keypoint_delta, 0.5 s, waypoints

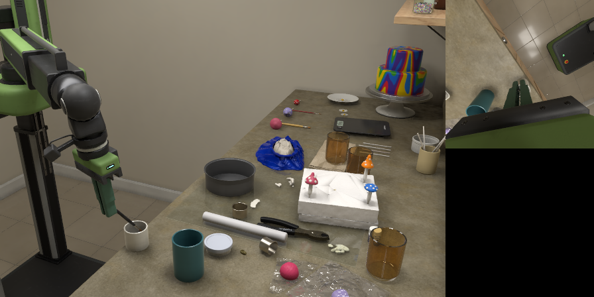R -254 506 826, 8 99 8, -72 0 70, 6. Camera 638, 0 40 92, 100 0 0

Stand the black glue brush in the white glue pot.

R499528499498499506506499498
